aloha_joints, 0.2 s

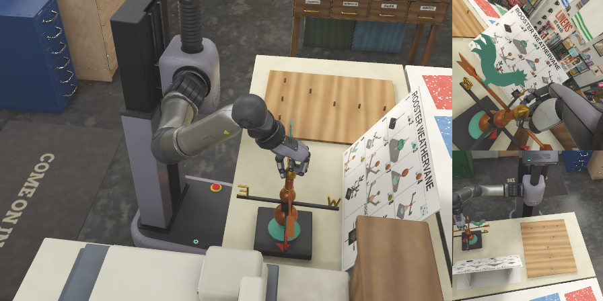R joints 140 79 83 71 -83 -98 -15, 427 -468 1024, -1 1 -100, 99 17 0, 9, tips 5 23 104, 19 52 105, 5 38 59, -8 35 52. Torso joints 572. Base. Camera 486 -1252 1799, -19 71 -67, 97 25 -1
[2.440, 1.374, 1.450, 1.237, -1.455, -1.703, -0.253, 0.12, 0.005, 0.023, 0.104, 0.019, 0.052, 0.105, 0.005, 0.038, 0.059, -0.008, 0.035, 0.052, 0.572, 0.000, 0.000, 0.000]

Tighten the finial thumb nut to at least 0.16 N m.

[2.441, 1.374, 1.450, 1.238, -1.456, -1.704, -0.252, 0.00, 0.015, 0.032, 0.102, 0.015, 0.045, 0.103, 0.005, 0.038, 0.058, -0.008, 0.035, 0.051, 0.572, 0.000, 0.000, 0.000]
